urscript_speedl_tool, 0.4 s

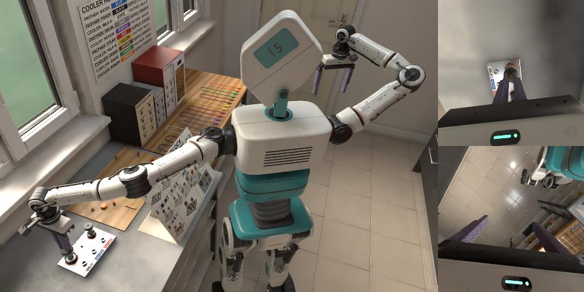R 518 739 1268, 0 100 0, -98 0 -19, 128. L -529 1046 650, 0 100 0, -93 0 36, 12. Base. Camera 1156, 2 65 76, 100 -3 0

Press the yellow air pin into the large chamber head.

speedl(in_tool([0.000, 0.000, 0.000, 0.00, 0.00, 0.00]), a=5) # right
rq_move(0) # right
speedl(in_tool([0.000, 0.000, 0.014, 0.00, 0.00, 0.00]), a=5) # left
rq_move(255) # left
set_base([0.000, 0.000, 0.000])
